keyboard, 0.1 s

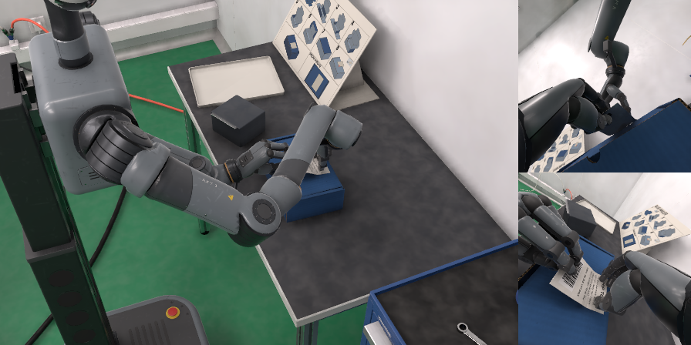R 137 1172 1230, -5 100 1, -12 -2 99, 29, tips 17 24 123, 26 70 124, 6 70 124, -15 70 121. L 59 1156 1207, 89 37 27, -35 93 -11, 0, tips 17 -42 123, 24 -53 124, 6 -53 124, -13 -42 57. Base. Camera 1271, -1 70 71, 100 2 0

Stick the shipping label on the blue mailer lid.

R> x1 L> a2 s1
